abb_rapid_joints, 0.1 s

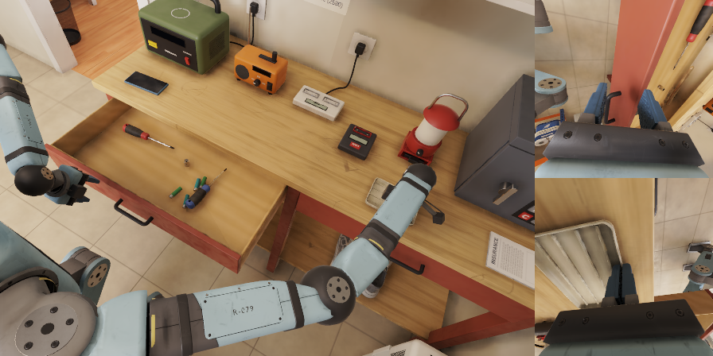R joints 75 49 -72 39 79 -87 -100, 717 -687 162, -1 0 -100, -100 2 1, 2. L joints 87 24 -122 141 36 -89 36, 338 112 123, 50 0 -87, 87 0 50, 50. Torso joints 256. Camera 115 -524 948, 54 21 -82, 48 -87 9
T_ROB_R: MoveAbsJ [74.8,49.3,-71.7,39.3,78.8,-86.9,-100.3], vmax, fine, tool0;
T_ROB_R: g_MoveTo 1.9;
T_ROB_L: MoveAbsJ [87.1,24.2,-121.9,141.3,36.4,-89.4,36.5], vmax, fine, tool0;
T_ROB_L: g_MoveTo 49.7;
Set_torso [255.8];

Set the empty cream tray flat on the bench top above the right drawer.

T_ROB_R: MoveAbsJ [74.3,48.9,-71.6,38.7,78.8,-86.2,-100.6], vmax, fine, tool0;
T_ROB_R: g_MoveTo 0.0;
T_ROB_L: MoveAbsJ [87.1,24.2,-121.8,141.3,36.4,-89.3,36.4], vmax, fine, tool0;
